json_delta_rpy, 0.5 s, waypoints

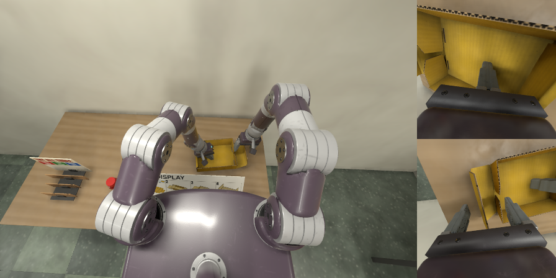R 437 -172 95, -2 14 -99, -11 98 15, 78. L 420 -4 15, 4 -41 -91, -9 91 -41, 0. Base. Camera 6 1 917, 51 1 -86, 3 -100 0

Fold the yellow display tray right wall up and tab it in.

{"right": {"position": {"x": 1.6, "y": -2.4, "z": -27.5}, "rotation": {"roll": 21.4, "pitch": 1.8, "yaw": 0.7}}, "left": {"position": {"x": -1.5, "y": -0.8, "z": -11.5}, "rotation": {"roll": 0.6, "pitch": 0.3, "yaw": 0.1}}, "base": {"forward": -0.1, "left": 0.0, "turn_left": 0.0}}
